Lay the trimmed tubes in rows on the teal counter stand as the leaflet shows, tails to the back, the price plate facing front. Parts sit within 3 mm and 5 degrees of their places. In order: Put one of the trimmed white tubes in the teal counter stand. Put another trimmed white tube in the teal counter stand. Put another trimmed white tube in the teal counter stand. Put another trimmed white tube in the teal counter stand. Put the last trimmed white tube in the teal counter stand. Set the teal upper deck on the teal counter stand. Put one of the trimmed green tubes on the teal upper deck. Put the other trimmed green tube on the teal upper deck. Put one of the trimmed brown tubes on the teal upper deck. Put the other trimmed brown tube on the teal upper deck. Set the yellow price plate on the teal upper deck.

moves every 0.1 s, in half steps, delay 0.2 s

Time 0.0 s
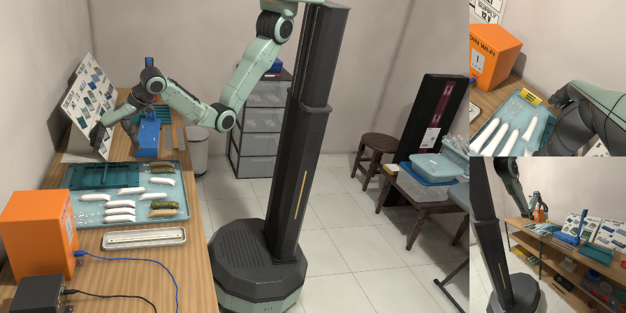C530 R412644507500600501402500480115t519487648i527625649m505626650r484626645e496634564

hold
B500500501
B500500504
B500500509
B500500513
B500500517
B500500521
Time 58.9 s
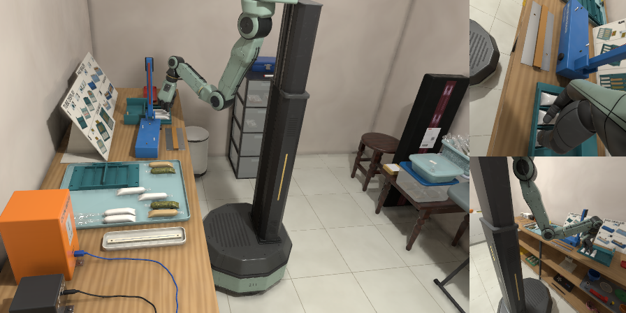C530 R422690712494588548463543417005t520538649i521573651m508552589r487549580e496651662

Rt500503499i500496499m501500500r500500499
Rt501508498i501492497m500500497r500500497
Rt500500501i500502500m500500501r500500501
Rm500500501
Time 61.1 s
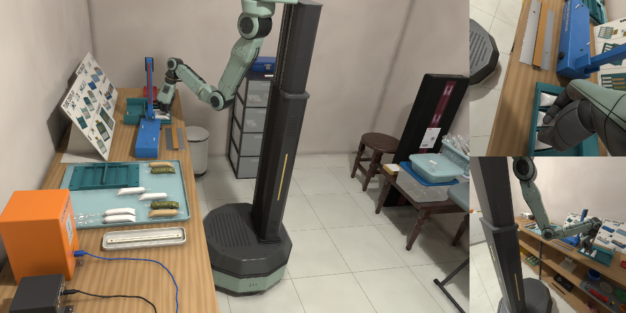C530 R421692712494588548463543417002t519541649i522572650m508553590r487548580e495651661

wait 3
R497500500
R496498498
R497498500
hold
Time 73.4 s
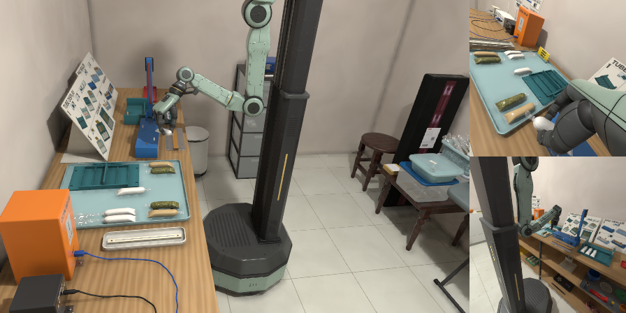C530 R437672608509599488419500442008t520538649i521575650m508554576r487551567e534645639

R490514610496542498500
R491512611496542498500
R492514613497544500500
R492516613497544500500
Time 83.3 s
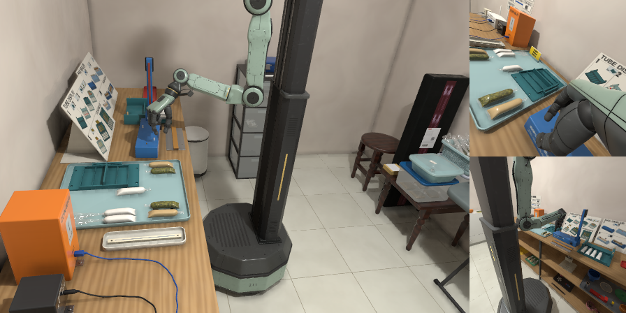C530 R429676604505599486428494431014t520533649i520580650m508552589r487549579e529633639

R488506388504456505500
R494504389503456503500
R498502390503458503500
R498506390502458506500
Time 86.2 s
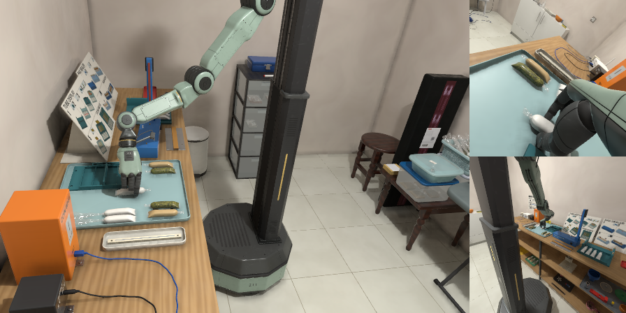C530 R420700526498600500528500404014t520533649i520580650m508552589r487549579e471609600

Ri501494500
Rt500501500i500498500
R500504503t500507498i501491497m500500499r500500499
Rt501515496i502484495m500500496r500500496
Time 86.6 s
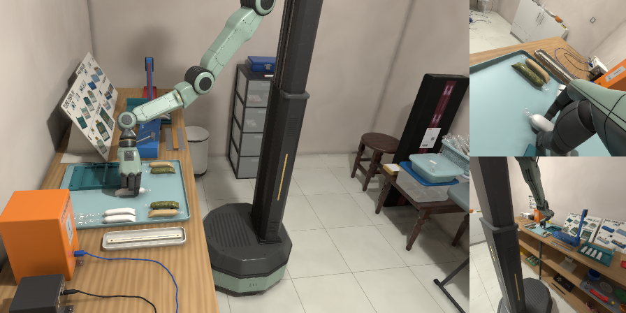C530 R420700526498600499528500404010t520536649i521577651m508552589r487549579e471610601

Rt502520494i504479493
R500502500t502520493m500500496r500500496
Rt502521493i503480493m500500496r500500497
Rm500500496r500500497
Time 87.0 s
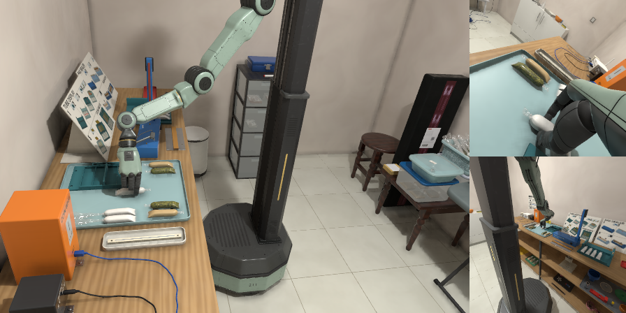C530 R420700526498600499528500404008t520537649i522575650m508552585r487549575e471609600

R503500500m500500496r500501497
hold
R500498500m500500496r500501497
R500492500
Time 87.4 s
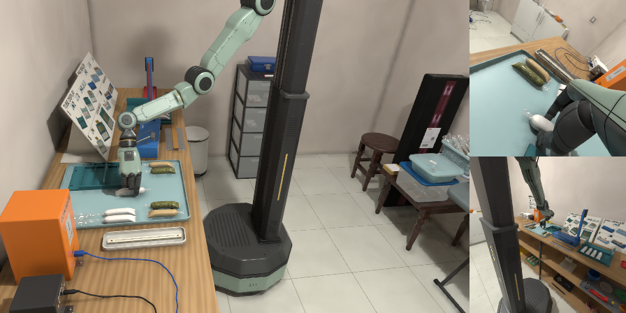C530 R420700526498600500528500404008t519537648i521575650m508553580r487550571e472610601

R501484502m500501497r500501497
R501474502
R498466501
R498468501
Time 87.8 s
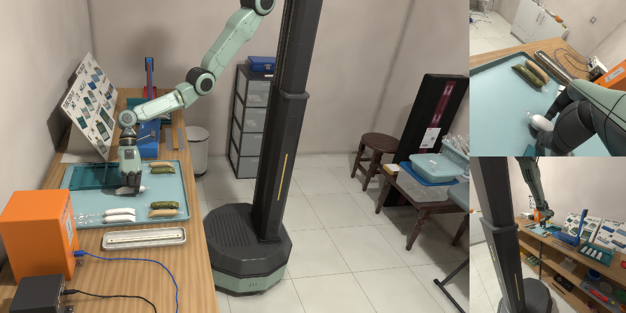C530 R421697526498600500528500404009t519537648i521575650m509554577r487551568e473612602

R498478501
R497488500
hold
R499498498
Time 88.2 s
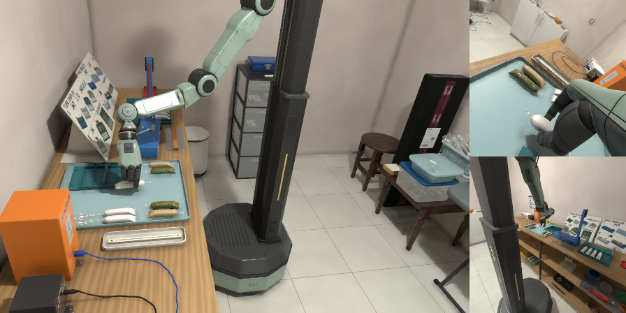C530 R420691527498600500528500404009t519537648i521575650m509554577r487551568e475613603

hold
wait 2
R500494500
R500482500e500482500
R500466500e500464500
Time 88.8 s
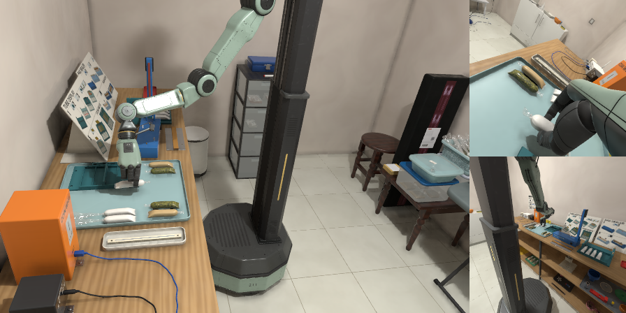C530 R420691526498600500528500404009t519537648i521575650m509554577r487551568e475613603

R500456500e500458500
R501456502e501462502
R501462502e500462500
R500474500e499464498
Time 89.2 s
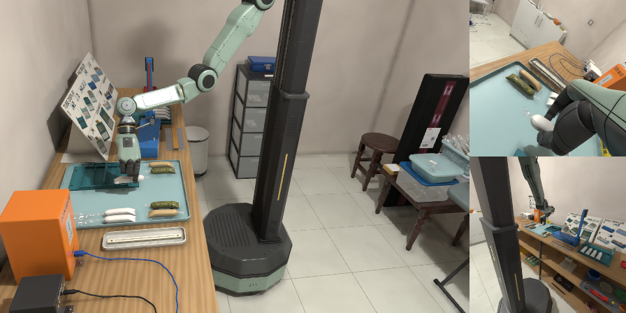C530 R420683526498600500528500404009t519537648i521575650m509554577r487551568e475605603

hold
Rt504521494i503481494m500500499r500501500
hold
hold
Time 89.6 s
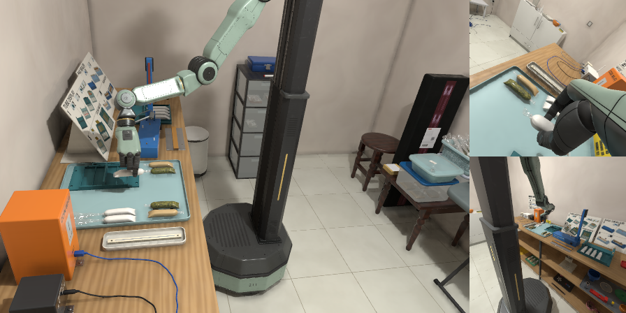C530 R420679526498600500528500404009t519537648i521575650m509554576r487551568e474600603

hold
R500484516500506500500
R502470534499512498500
R509476558499520498500
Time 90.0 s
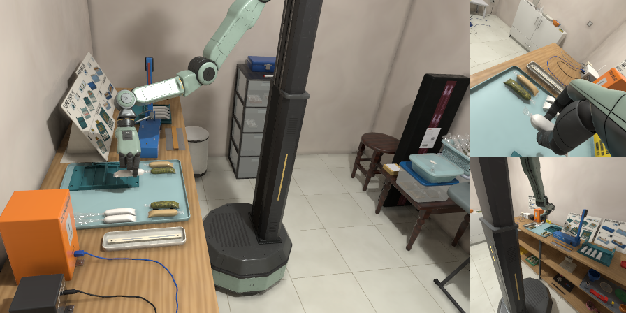C530 R420678527498600500527500404009t520537649i521575650m509554576r487552568e476602604

R513486575499528496500
R513492588499532496500
R508496600499536496500
R505500610498540494500
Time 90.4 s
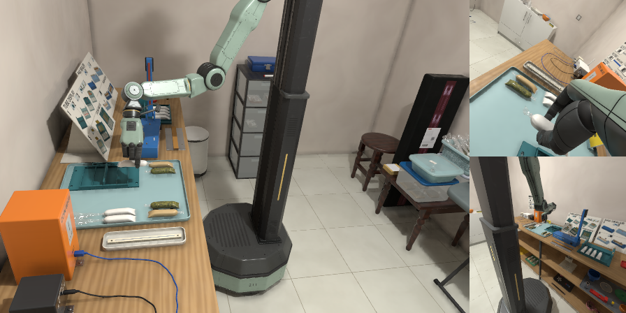C530 R422673540500600499510499400008t520537649i521575650m509554576r487552568e488612617

R507500616496542495500
R509498617497542497500
R509498617499542496500
R510500616499542496500
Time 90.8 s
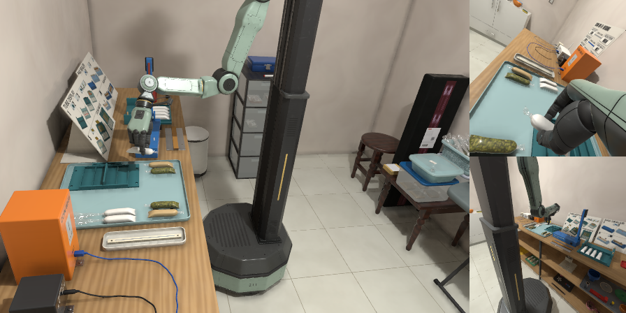C530 R423673565502600495479496402008t521537649i521575650m509554576r487552568e505619631

R512500615497542497500
R514498611497542497500
R514498608497542497500
R511500610497542497500
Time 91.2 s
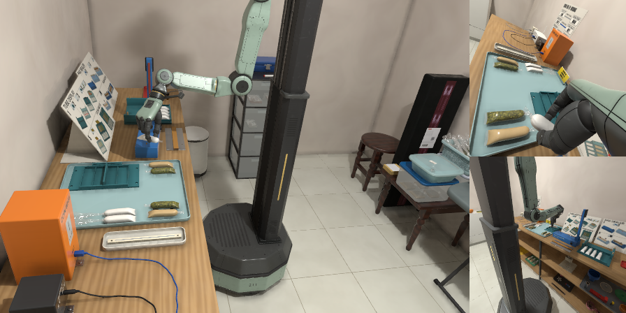C530 R426672593503600491445494416008t521537649i521575650m509554576r487552568e521621638

R509504615496542498500
R509506617497542500500
R513508616499544498500
R515508612499544498500
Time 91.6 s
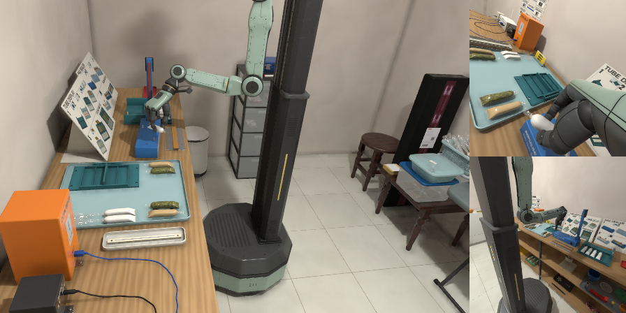C530 R428672615500599486424491435008t521537649i521575650m509554576r487552568e533620637

R512506612497544500500t501520493
R508508613497544500500
R506512611498546501500
R502514610498548501500
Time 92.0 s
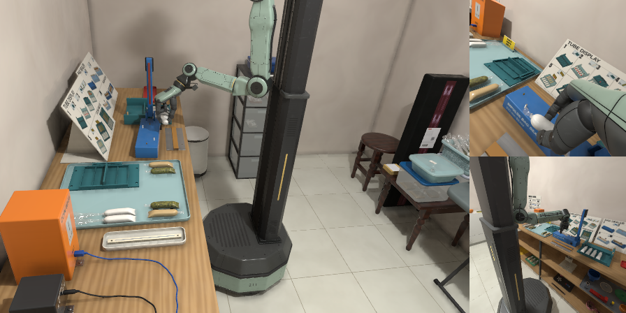C530 R430673640495598483407489464008t520537649i521575650m509554576r487552568e538620632

R498516608500548500500
R491516606500548500500
R484514604502548499500
R479512603500550497500
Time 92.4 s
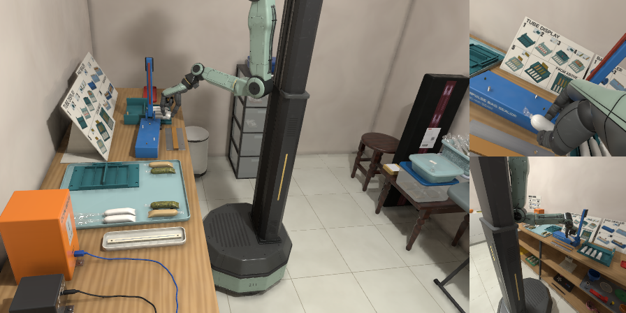C530 R430676664488598483401488500008t520537648i521575650m509554576r487552568e536620630

R475512601500550497500
R466512600502550496500
R462512599501550494500
R459510598499550496500
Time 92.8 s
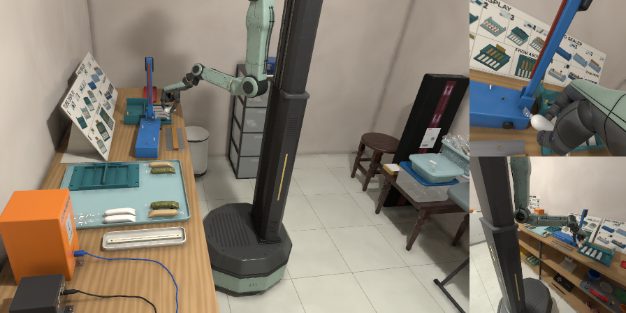C530 R424679686485598486407490536008t520537648i521575650m509554576r487552568e529621635

R457508598499552496500
R452508596501552494500
R451512592501552494500
R452514589499552496500
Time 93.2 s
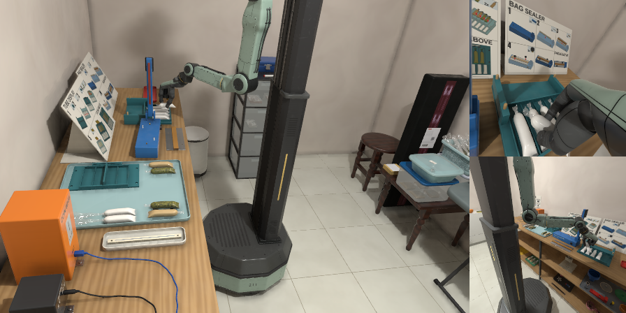C530 R415681708484598490428495569008t520537648i521575650m509554576r487552568e516620646

R450516590497552497500
R451516585497550497500
R455518571499542496500
R463520556500534497500
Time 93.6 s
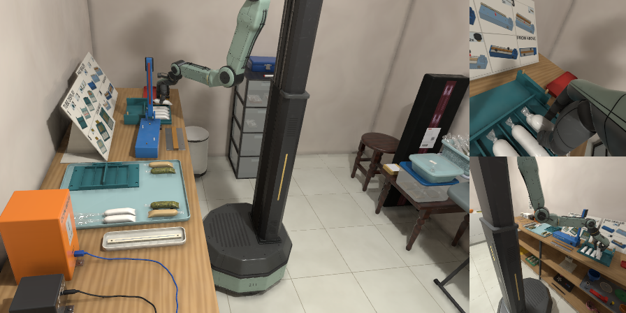C530 R404685729483598493459500591008t520537648i521575650m509554576r487552568e497615658

R478522533502522499500
R491520515502510499500
R498512504
hold
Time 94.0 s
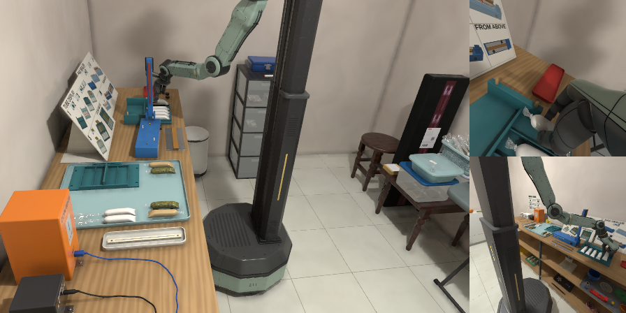C530 R398690739484599495480502598008t520537648i521575650m509554576r487552568e486609666

hold
hold
R503508497501496504500
R506514495501494507500t503520494
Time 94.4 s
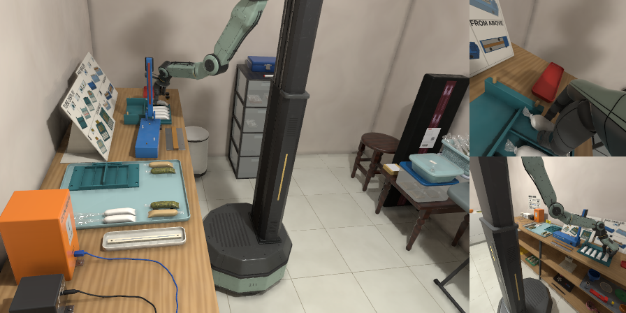C530 R398691739484599496480501598008t520537648i521575650m509554576r487552568e485609666

R505510496499496506500
R502502499
hold
hold
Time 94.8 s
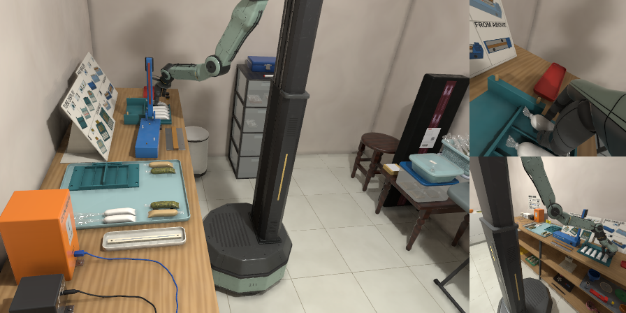C530 R398693739480598495477500597008t520537648i521575650m509554576r487552568e488610665

R501500502500498500500
R504500502
hold
hold
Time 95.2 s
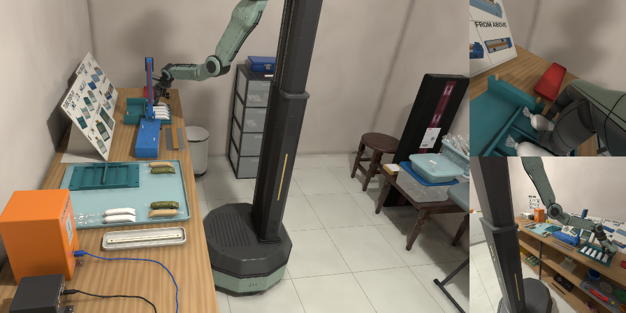C530 R399693739480598495476500597008t520537648i521575650m509554576r487552568e488610665

hold
Rt501510497i501490497
Rt499500500i500499500
Rt500499500i500501500
hold
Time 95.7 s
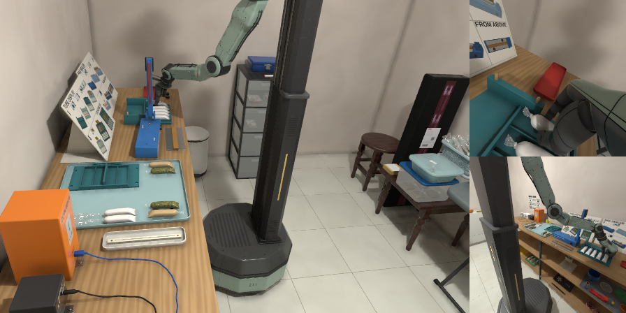C530 R399693739480598495476500597010t520536649i521576650m509554576r487552568e488610665

Rt501500500i500501500
Rt501499500
Rt500496500i499504500
hold
Rm500499503r500499503
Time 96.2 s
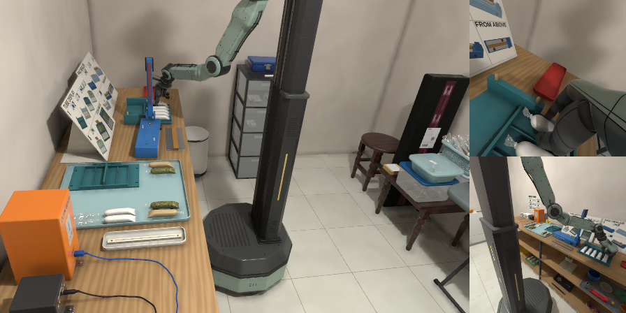C530 R399693739480598495476500597014t520534649i520579650m509554576r487552568e488610665

Rm500499507r500499506
R499490498m500500507r500499506
R499474498m499500506r500499506
R499466498m499500503r500499505
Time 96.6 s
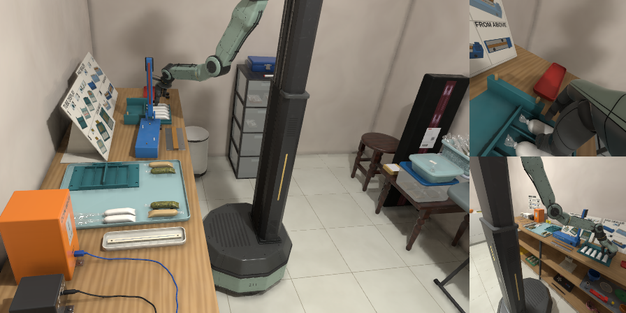C530 R399693739480598495476500597017t520531649i520582650m509552581r487551572e488610665

R500468500m500500503r500498505
R500480500m500500503r500499503
R500492500
Rm500500503
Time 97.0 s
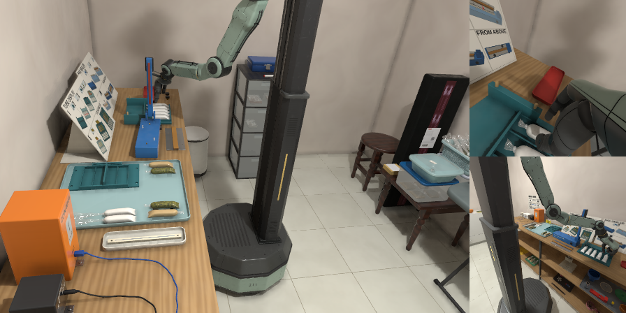C530 R398686739480598495476500597017t520531649i520582650m508552585r487549579e490611664

Rm500500503
hold
Rt500499500i500501500m500500502
Rt499490502i500512502m499501511
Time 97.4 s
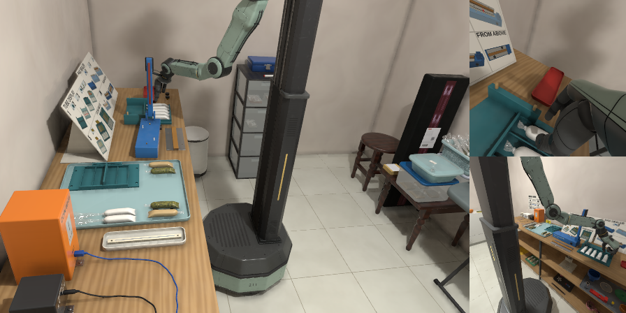C530 R398685739480598495476500597017t520531649i520582650m508552589r487549579e490611664

Rt499474502i504527502m498517540
Rt500463499i509535499m497543554
Rt501469497i507526497m499566543
Rt501481497i507516497m502549518
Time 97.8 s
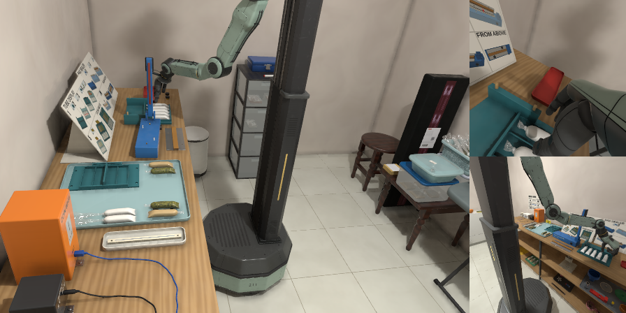C530 R398685739480598495476500597064t519506651i524609652m506569632r487549579e490611664

Rm503528502
Rm502513499
Rm501508500
hold
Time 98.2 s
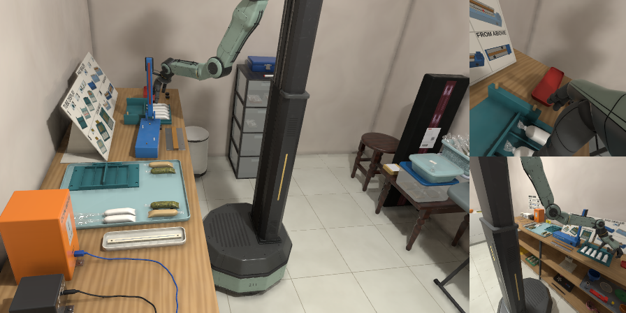C530 R398685739480598495476500597115t520487648i531625649m508622649r487549579e490611664

R506492495498498501500t500503501i500494501m500493501
R516476484497494503500t500506501i500491501m500489500
R529466466497488505500t500509501i500489500m500488500
R544470443495484509500t500510500i500490500m500490500
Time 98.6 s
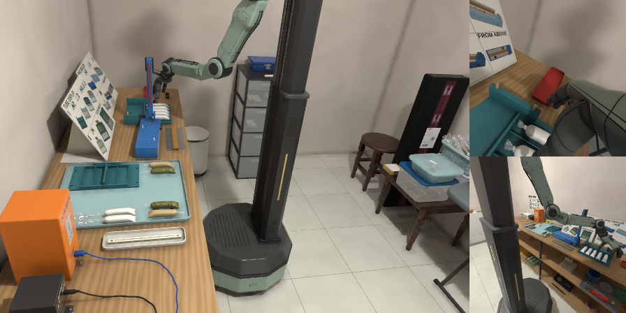C530 R400683737480598493474501597109t520490648i531619650m508619650r487549579e493613662

R554476427492482509500t499510500i500490500m500490500
R560476412492480506500t499510500i500490500m500490500
R561476401494482505500t500511500i500490500m500489500
R559478392496486501500t500511500i500490500m500489500
